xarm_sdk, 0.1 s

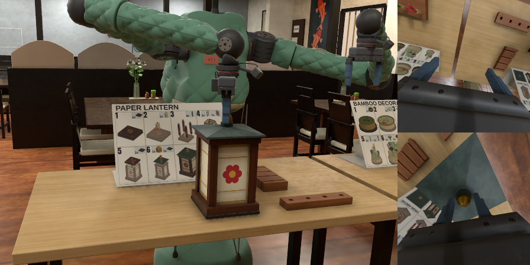R 806 -215 275, 0 0 -100, 91 -41 0, 45. L 687 346 366, 0 0 -100, 0 -100 0, 110. Base. Camera 1858 -632 473, -93 30 -21, 30 95 3
right.set_servo_cartesian([806.2, -215.1, 274.8, 180.0, -0.3, 65.9])
right.set_gripper_position(347)
left.set_servo_cartesian([687.4, 345.8, 366.1, 179.9, 0.1, 0.0])
left.set_gripper_position(850)
base.move(0.0, 0.0, 0.0)

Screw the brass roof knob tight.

right.set_servo_cartesian([806.2, -215.8, 278.3, 180.0, -0.3, 65.7])
left.set_servo_cartesian([687.3, 345.9, 366.2, 179.9, 0.1, 0.0])
base.move(0.1, 0.0, 0.0)
